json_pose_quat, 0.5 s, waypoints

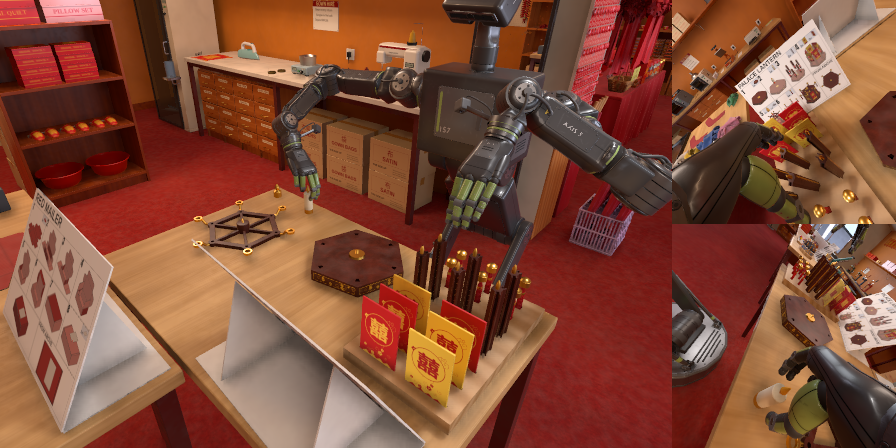R 351 -362 45, 1 0 -100, 25 97 0, 54, tips 15 13 124, 24 81 125, 7 81 125, -10 40 66, -22 39 60. L 460 218 238, 0 0 -100, -100 0 0, 96, tips 15 12 123, 21 -106 124, 4 -106 125, -13 -107 122, -28 -104 102. Base. Camera 1169 530 626, -63 -59 -50, -68 73 0
{"right": {"position": [0.351, -0.362, 0.045], "rotation": [0.004, 0.127, 0.992, 0.002], "gripper": 0.054, "thumb": [0.015, 0.013, 0.124], "index": [0.024, 0.081, 0.125], "middle": [0.007, 0.081, 0.125], "ring": [-0.010, 0.040, 0.066], "little": [-0.022, 0.039, 0.060]}, "left": {"position": [0.460, 0.218, 0.238], "rotation": [0.000, 0.707, -0.707, -0.001], "gripper": 0.096, "thumb": [0.015, 0.012, 0.123], "index": [0.021, -0.106, 0.124], "middle": [0.004, -0.106, 0.125], "ring": [-0.013, -0.107, 0.122], "little": [-0.028, -0.104, 0.102]}, "base": [0.000, 0.000, 0.000]}

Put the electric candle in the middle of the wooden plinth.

{"right": {"position": [0.351, -0.362, 0.031], "rotation": [0.005, 0.127, 0.992, 0.002], "gripper": 0.044, "thumb": [0.015, 0.021, 0.124], "index": [0.024, 0.074, 0.125], "middle": [0.007, 0.074, 0.125], "ring": [-0.010, 0.040, 0.067], "little": [-0.021, 0.039, 0.060]}}
